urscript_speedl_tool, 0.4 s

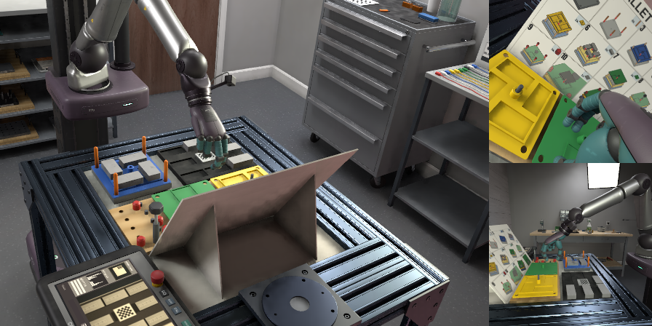R -20 685 1093, -4 100 -3, 54 0 -84, 39, tips 15 20 124, 23 73 126, 6 74 125, -10 40 66, -22 39 59. Base. Camera 1643, 5 53 84, 100 -9 0

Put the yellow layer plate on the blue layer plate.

speedl(in_tool([0.135, 0.077, 0.000, 0.00, 0.07, 0.03]), a=5)
rq_move(152)
set_thumb([0.000, 0.000, 0.000])
set_index([0.000, 0.000, 0.000])
set_middle([0.000, 0.000, 0.000])
set_ring([0.000, 0.000, 0.000])
set_little([0.000, 0.000, 0.000])
set_base([0.000, 0.000, 0.000])
